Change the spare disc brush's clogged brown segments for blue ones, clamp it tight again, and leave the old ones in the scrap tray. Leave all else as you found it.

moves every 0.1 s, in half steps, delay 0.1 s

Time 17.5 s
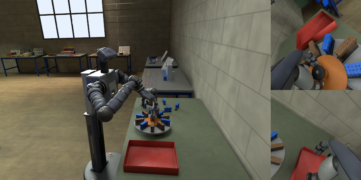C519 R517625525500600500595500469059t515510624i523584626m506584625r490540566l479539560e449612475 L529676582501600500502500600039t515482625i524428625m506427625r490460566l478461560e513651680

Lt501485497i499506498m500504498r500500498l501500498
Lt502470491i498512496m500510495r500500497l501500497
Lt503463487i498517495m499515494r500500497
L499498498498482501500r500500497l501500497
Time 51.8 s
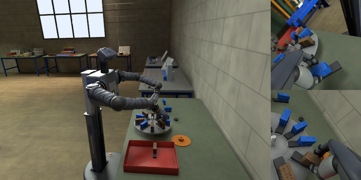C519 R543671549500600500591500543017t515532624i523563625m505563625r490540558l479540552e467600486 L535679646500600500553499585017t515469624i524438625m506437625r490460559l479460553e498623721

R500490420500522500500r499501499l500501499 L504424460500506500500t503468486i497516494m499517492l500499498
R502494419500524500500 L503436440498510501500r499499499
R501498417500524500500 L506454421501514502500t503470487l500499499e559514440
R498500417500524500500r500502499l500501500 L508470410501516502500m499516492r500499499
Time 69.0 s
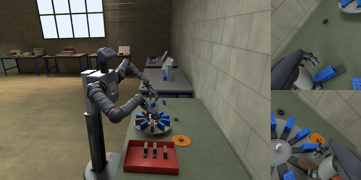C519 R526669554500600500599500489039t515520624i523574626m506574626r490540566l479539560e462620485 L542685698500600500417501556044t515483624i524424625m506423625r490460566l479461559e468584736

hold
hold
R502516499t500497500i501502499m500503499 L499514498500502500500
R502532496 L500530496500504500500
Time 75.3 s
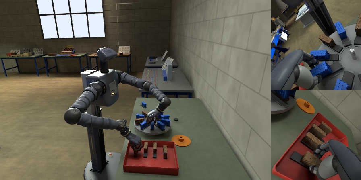C519 R492694500500600500599500489017t514530624i524562625m506562625r490543556l478541551e403611469 L525675553500600500599500489017t515470624i524438625m506437625r490457556l478459551e522618619

Rt501500500i500499500m500499500 L506514494504494502500
Rt500499500i500502500m500501500 L503516493
Rt500498500i500503500m500503500 L499514498
Rt500498500i500504500m500504500 L498514501
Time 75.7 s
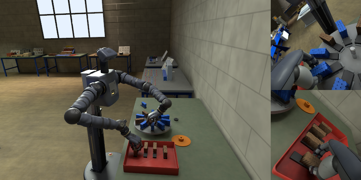C519 R492694500500600500599500489021t515528624i524563625m506563626r490543556l478541551e403611469 L526677552498600501600502492017t515470624i524438625m506437625r490457556l478459551e521619616

Rt500493500i500508500m500508500r500499502l500499502 L498512501
R501500502t500493500m500508500r500496504l500499504 L500510500i496518493
Ri500505500r500499505l500499503 L501508497
Rr500499503l501498503 Lt505467485
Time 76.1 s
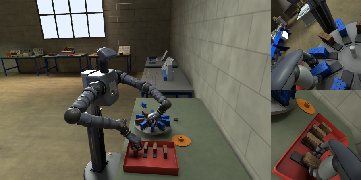C519 R492694500500600500599500489034t515522624i524571625m506571626r490542558l478541553e403611469 L525680553499600501600502492017t515470624i524438625m506437625r490457556l478459551e520620616

Rr500501504l501498503
R500498500 Lt503473490i499515495m500512495
R500482500r500501503 Lt501491498i500505499m500504499
R503462501r500500502l500500502 L501502497t500501500i500499500m500499500
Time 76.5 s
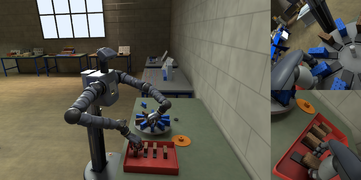C519 R492694500500600500599500489038t515520624i524573625m506573626r490541563l479538557e403611469 L525680553499600501600502492017t515469624i522438625m506437625r490457556l478459551e520620616

R505446511 L502500499t500502500i499498500m500498500
R506438525500496500500r500499501 L503494501t500503500i499497500m500497500
R507442542500492500500r500499501l500501501 L504472502500498500500t500504500i499496500m500496500
R512452558500490500500 L506450510500494500500t500512500i500489500m500489500r500502503l500500503
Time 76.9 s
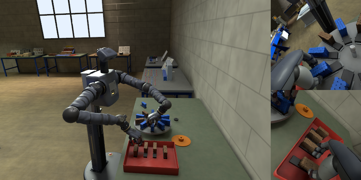C519 R492684502500600500600500490038t515520624i524573625m506573626r490541565l479538559e401608469 L526679552499600501600501492023t515472624i522435625m506434625r490457556l478459551e520620616

R515462571500488500500e542508495 L514446538500478500500t500510500i501491500r500501503l500501503
R517470577501488502500e555506494 L523456568500462500500i502493500r500502506l501502506
R519478585500486500500e563514496 L529470593498450501500t500502500m500498500l500501503e550498643
R518484590500486500500 L531486603498446501500l500500503e535500657
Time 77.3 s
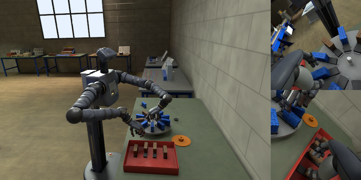C519 R496674518500600500600500499038t515520624i524573625m506573626r490540566l478539560e411610468 L529668562499600501599501511044t515483624i523424625m506424625r490459561l479460556e530617638

R517490588500486500500 L530498606499442503500r500500502l500500502e518506656
R517490586500486500500 L529502604501442502500r500500502e502506652
R521490583500484500500 L532504602500442500500r500500502e487506647
R521490583500484500500 L535508603500440500500r500500502l500500501e475500640
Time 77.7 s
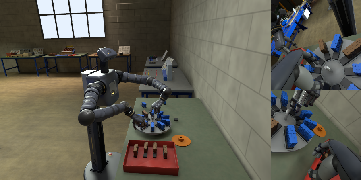C519 R499672535500600500600500509038t515520624i524573625m506573626r490540566l478539560e424614469 L535668581499600500588501547044t515483624i524424625m506424625r490459564l478460558e532618662

R519492585500486500500 L535510607500440500500e466496631
R516492584500486500500 L534510608500442500500e455492626
R516492584500486500500 L532510605500442500500
R518490583500486500500 L530508602500442500500l501501501
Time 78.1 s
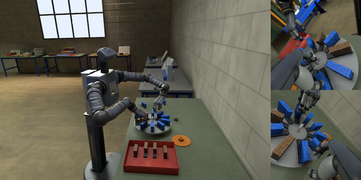C519 R503670553500600500598500520038t515520624i524573625m506573626r490540566l478539560e443619474 L542670604499600500560501580044t515483624i524424625m506424625r490459565l478460559e525617691

R519492585500486500500 L530510602500442500500
R517492586500486500500 L532510602500442500500
R516490587500486500500 L532510602500442500500
R516490587502486499500 L530508602500440500500
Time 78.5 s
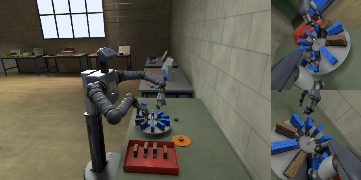C519 R507668573500600500595501531038t515520624i524573625m506573626r490540566l478539560e466622488 L550672629499600499515501599044t515483624i524424625m506424625r490459566l479461560e507614716

R516490584502486499500 L530508602500440500500
R515490582500486500500 L531508603502442499500
R516492579500486500500 L532508605502442499500
R516494575502486499500 L531510608502442499500
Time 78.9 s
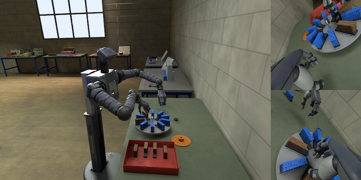C519 R510666591500600500591500541038t515520624i524573625m506573626r490540566l478539560e479623502 L556674651500600499472501596044t515483624i524424625m506424625r490459566l479461560e493609728

R513498572502488499500 L532512605500442500500
R512504565500490500500 L532512602500442500500
R509514546500492500500 L533510604502440499500
R505518527 L533508607502440499500
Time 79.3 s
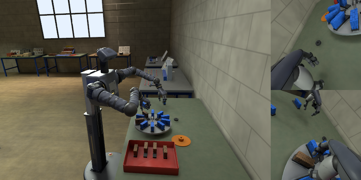C519 R513666604500600500588501548038t515520624i524573625m506573626r490540566l478539560e485623511 L562676670500600499438501579044t515483624i524424625m506424625r490459566l479461560e485605732

R501514513502498499500 L532506605502442499500
R499506503 L531506603503442501500
L531508601501444502500
L534510597500446500500
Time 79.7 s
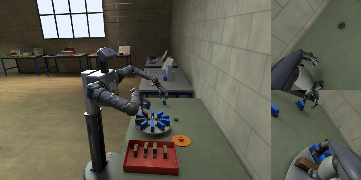C519 R514669608500600500587500550038t515520624i524573625m506573626r490540566l478539560e486624515 L569677693500600500411500545044t515483624i524424625m506424625r490459566l479461560e479602735

L531514589502448499500
L528518579502454499500
L518524560502466499500
L510528536502478499500
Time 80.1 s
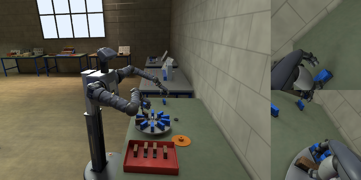C519 R514669608500600500587500550038t515520624i524573625m506573626r490540566l478539560e486624514 L576681714500600500400500506044t515483624i524424625m506424625r490459566l479461560e480603734

L503520517500488500500
L501508506500496500500
L500500500
hold
